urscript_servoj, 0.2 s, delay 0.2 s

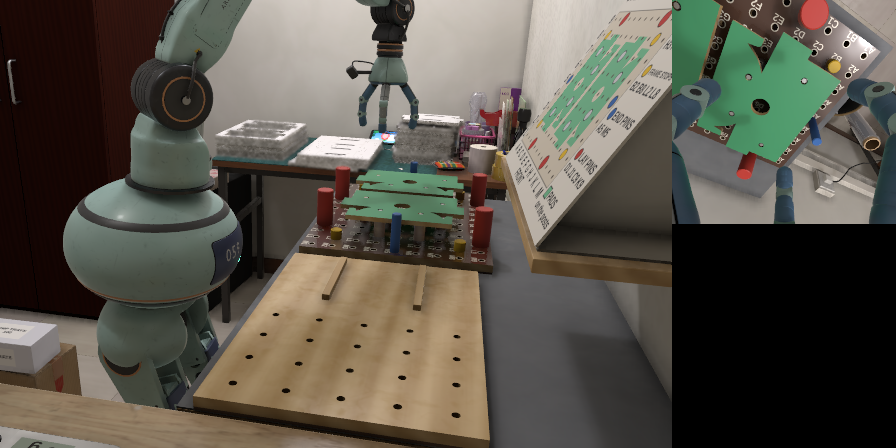R joints -46 23 97 -6 59 -41, 353 351 1082, 1 -4 -100, 0 100 -4, 116, tips 0 -66 147, 57 33 147, -57 34 147. Torso joints 320. Base. Camera 500 -1054 1311, -17 93 -32, 98 19 3
servoj([-0.8084, 0.4013, 1.6945, -0.0997, 1.0223, -0.7070])
rq_move(46)
set_thumb([0.000, -0.066, 0.147])
set_index([0.057, 0.033, 0.147])
set_middle([-0.057, 0.034, 0.147])
set_torso([0.320])
set_base([0.000, 0.000, 0.0000])

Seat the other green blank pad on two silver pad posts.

servoj([-0.8099, 0.3922, 1.7042, -0.0984, 1.0263, -0.7061])
rq_move(47)
set_index([0.057, 0.034, 0.147])
set_middle([-0.057, 0.033, 0.147])
